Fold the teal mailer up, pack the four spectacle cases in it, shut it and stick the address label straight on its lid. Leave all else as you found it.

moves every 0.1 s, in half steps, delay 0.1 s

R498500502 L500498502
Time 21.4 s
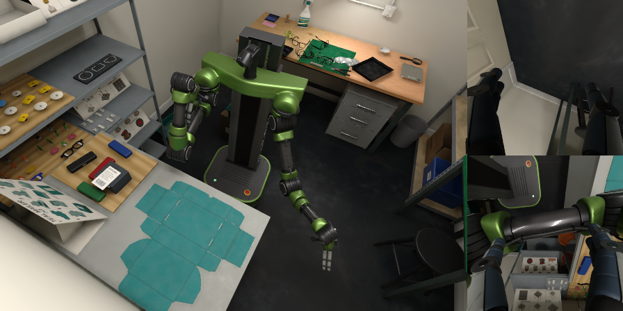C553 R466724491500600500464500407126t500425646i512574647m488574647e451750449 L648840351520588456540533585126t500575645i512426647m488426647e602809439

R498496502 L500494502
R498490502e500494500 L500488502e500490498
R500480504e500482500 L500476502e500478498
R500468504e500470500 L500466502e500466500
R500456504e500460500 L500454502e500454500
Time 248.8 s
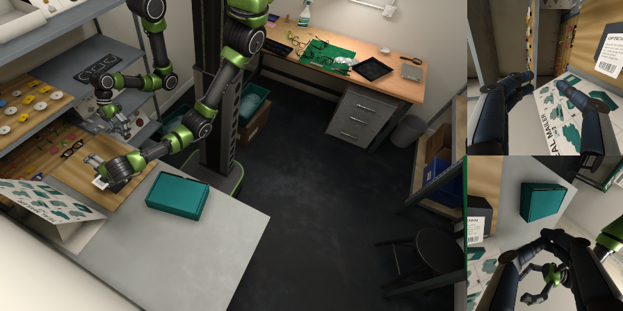C553 R395724446560562449577439516000t500500642i512501644m488501645e426714537 L376720400418528550524596486034t500527645i512474646m488475647e478692437

R504556502e498558498 L502556502e498556498
R502556502e498558498 L502556502e498556498
R502558500e498558498 L502558502e498556498
R502556500e498558498 L502556502e498556498
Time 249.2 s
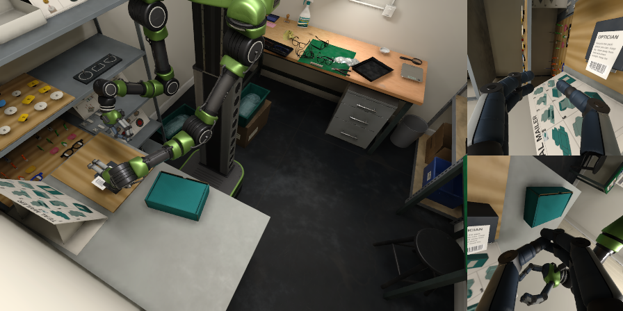C553 R395732446560562449577439516000t500500642i512501644m488501645e426723538 L376728400418528550524596486034t500527645i512474646m488475647e478701437

R502556500e498558498 L502556502e498556498
R502554502e498558498 L504554502e498556498
R502554502e498558498 L504554500e498556498
R502556502e498558498 L504556500e498556498
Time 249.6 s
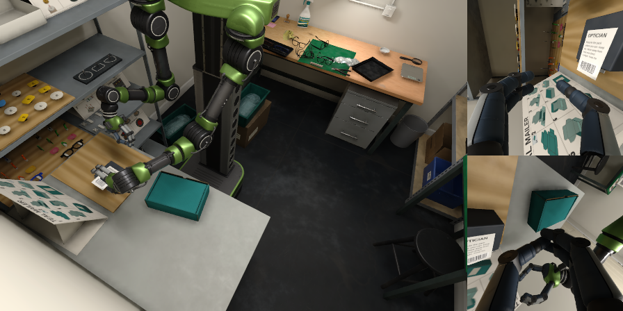C553 R395741446560562448577439516000t500500642i512501644m488501645e426732537 L376737400418528550524596486034t500527645i512474646m488475647e478711438

R502556502e498558498 L502556500e498556498
R502556500e498558498 L502556502e498556498
R502556500e498558498 L502556502e498556498
R502554500e498558498 L502554502e498556498
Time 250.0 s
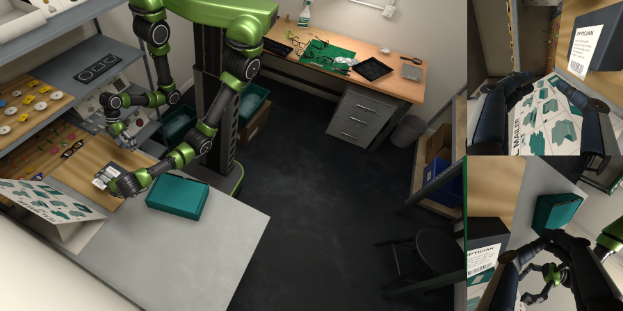C553 R395751446560562448577439516000t500500642i512501644m488501645e426741537 L376747400418528550524596486034t500527645i512474646m488475647e478719437

R502548502e496558496 L502548502e498556498
R502536502e494552494 L502536502e498548498
R502522502e494536494 Le498532498
hold
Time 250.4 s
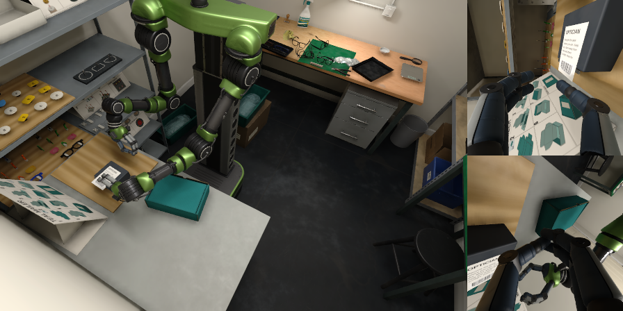C553 R395756446560562448577439516000t500500642i512501644m488501645e425749537 L376753400418528549524596486034t500527645i512474646m488475647e478728437

hold
hold
hold
L498526502499502514500
L496552504498504528500
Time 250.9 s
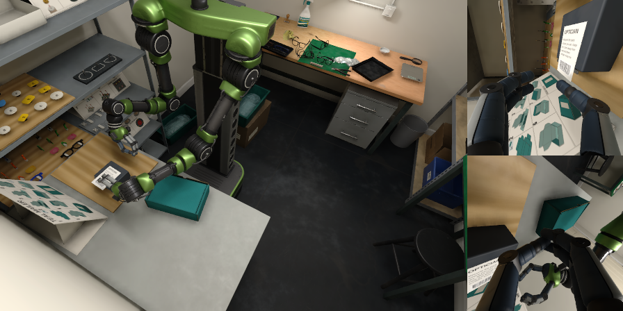C553 R395757446560562449577439516000t500500642i512501644m488501645e425750537 L376753400418527550524596486034t500527645i512474646m488475647e478728437

L494574506499504540500
L492580505499504544500
L487572507499502540500
L483560509498502532500
